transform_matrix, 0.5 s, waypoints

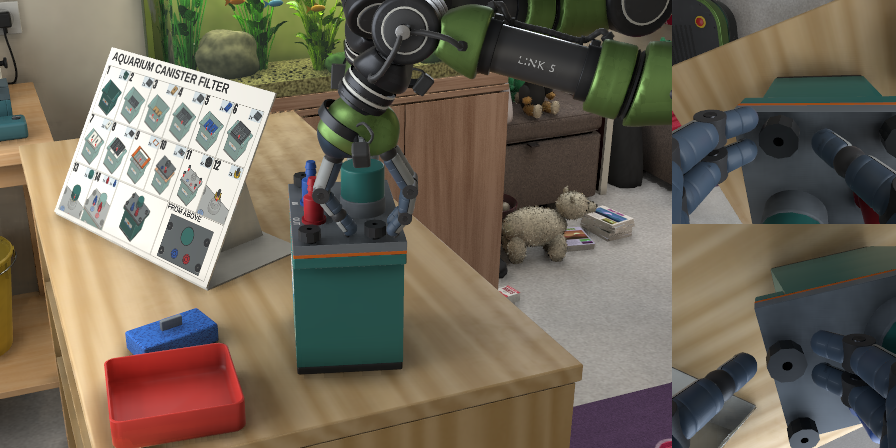R 635 -104 212, 6 12 -99, 4 99 13, 34, tips 0 -26 145, 12 25 146, -12 25 147. L 629 72 210, -13 -4 -99, 99 -9 -12, 34, tips 0 26 145, 12 -25 147, -12 -24 147. Base. Camera 666 1128 672, 0 -92 -40, -100 0 -2
right matrix: -0.997 0.037 0.061 0.635 0.045 0.991 0.123 -0.104 -0.056 0.126 -0.991 0.212; gripper: 0.034; thumb: 0.000 -0.026 0.145; index: 0.012 0.025 0.146; middle: -0.012 0.025 0.147
left matrix: 0.079 0.989 -0.127 0.629 0.995 -0.085 -0.043 0.072 -0.053 -0.123 -0.991 0.210; gripper: 0.034; thumb: 0.000 0.026 0.145; index: 0.012 -0.025 0.147; middle: -0.012 -0.024 0.147
base: 0.000 0.000 0.000

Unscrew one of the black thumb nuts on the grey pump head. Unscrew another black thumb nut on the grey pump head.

right matrix: -0.996 -0.082 0.042 0.636 -0.076 0.988 0.131 -0.104 -0.052 0.127 -0.990 0.212; gripper: 0.019; thumb: 0.000 -0.017 0.145; index: 0.012 0.016 0.146; middle: -0.012 0.016 0.146
left matrix: -0.046 0.991 -0.123 0.629 0.997 0.039 -0.060 0.073 -0.055 -0.125 -0.991 0.211; gripper: 0.017; thumb: 0.000 0.016 0.145; index: 0.012 -0.016 0.147; middle: -0.012 -0.015 0.147
